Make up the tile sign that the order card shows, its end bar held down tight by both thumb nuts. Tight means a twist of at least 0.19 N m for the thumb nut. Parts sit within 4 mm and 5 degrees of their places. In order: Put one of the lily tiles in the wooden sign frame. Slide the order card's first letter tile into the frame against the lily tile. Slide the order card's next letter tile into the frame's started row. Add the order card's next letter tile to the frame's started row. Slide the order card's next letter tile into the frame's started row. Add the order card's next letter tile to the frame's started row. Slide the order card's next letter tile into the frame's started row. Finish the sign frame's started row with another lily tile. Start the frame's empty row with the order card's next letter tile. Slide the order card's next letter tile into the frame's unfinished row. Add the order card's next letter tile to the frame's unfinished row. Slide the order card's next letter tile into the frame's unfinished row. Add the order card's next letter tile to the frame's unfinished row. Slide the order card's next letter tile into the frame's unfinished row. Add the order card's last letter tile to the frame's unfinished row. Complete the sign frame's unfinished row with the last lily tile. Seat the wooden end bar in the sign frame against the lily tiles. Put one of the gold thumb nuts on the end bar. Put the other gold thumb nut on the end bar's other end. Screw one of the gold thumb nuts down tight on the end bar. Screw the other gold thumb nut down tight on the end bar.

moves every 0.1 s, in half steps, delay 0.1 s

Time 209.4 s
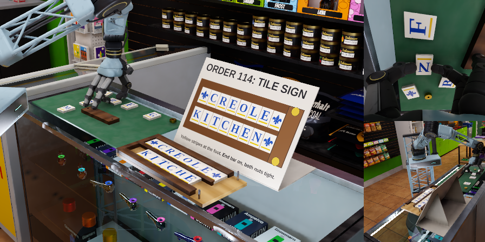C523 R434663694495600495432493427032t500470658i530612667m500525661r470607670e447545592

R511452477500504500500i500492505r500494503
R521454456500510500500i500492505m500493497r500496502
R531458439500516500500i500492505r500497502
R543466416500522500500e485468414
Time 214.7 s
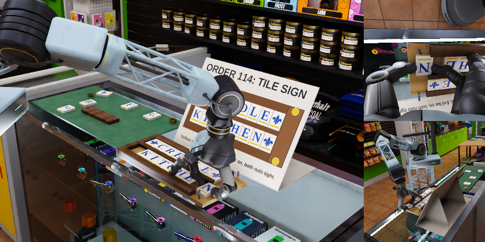C523 R519663524489599513436484575032t500470658i530607670m500526661r470607670e420553495

R489498513t500499500i500501500m500501500r500499500
R486496517i500499501
R477498528500500502500t500498500i500500501m500501500
R468498537t500498500i500499500m500502500
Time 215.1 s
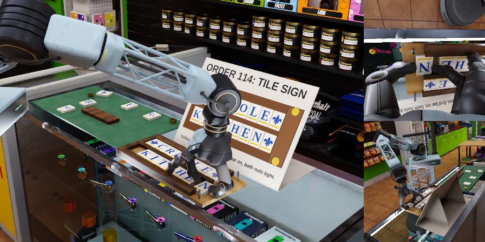C523 R517663527489599513436483575033t500470658i530607670m500526661r470607670e419552495

R459498546t500496500m500504500
R457498548t500494500i500506496m500507500r500506496
R463500540t500495501i500512492r500511493
R475502529502500500500t500496500i500513491r500514491
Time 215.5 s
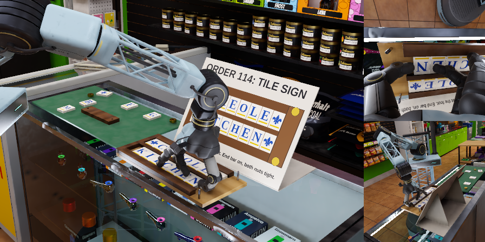C523 R509663536489599512436483575044t500464658i530610668m500531661r470609668e417546496

R486502515i500511492r500510493
Ri500507494r500507494
Rt500501500i500504496
Rt500502500i500502498r500503497
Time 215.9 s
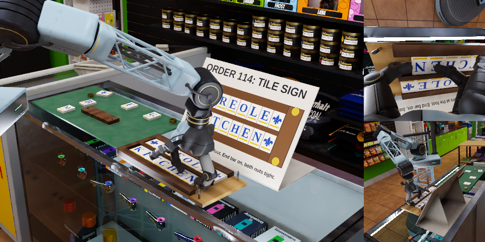C523 R507663539489599513436483575049t500461658i530622659m500533661r470622659e415544496

Rt500503500i500502498
R498494502e498502496
R498480502t500504500e494496497
R497464506500498500500t500504500e490484503
